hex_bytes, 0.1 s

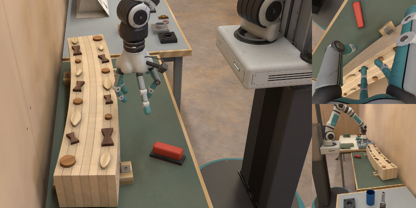R -61 609 964, -1 100 0, -100 -1 -2, 60, tips 0 -38 146, 113 -37 129, 22 31 147, -22 31 146, -113 -37 129. Base. Camera 826, 0 56 83, 100 0 0

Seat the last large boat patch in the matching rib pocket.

7F96FF7E78008008009E5800800800800800800800800800800800800800800800800800800
